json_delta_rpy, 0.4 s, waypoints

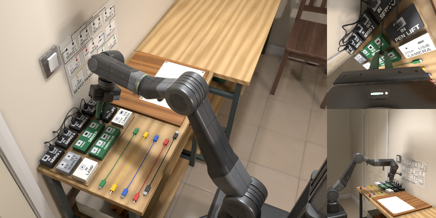R 672 -87 93, 8 42 -90, -58 -72 -39, 14. Base. Camera 99 615 1045, 27 -63 -72, -91 -40 1

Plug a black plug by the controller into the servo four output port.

{"arm": {"position": {"x": 38.1, "y": -41.4, "z": 2.7}, "rotation": {"roll": -15.2, "pitch": -17.0, "yaw": 13.2}, "grip": 0.00}}
